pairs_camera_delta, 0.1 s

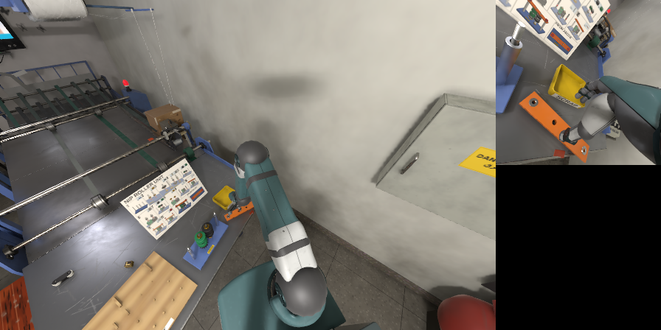R -71 239 1014, 13 66 74, -54 -58 61, 72, tips 15 3 125, 24 90 126, 7 90 126. Base. Camera 993, 0 -72 -69

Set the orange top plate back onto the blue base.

position x=+30 y=+14 z=+39 rotation rx=+1.0 ry=+2.3 rz=+0.8 grip=+1 thumb thumb_x=+0 thumb_y=+0 thumb_z=+0 index index_x=-1 index_y=+1 index_z=+0 middle middle_x=+0 middle_y=+1 middle_z=+0 | base forward=+0 left=+0 turn_left=+0.0
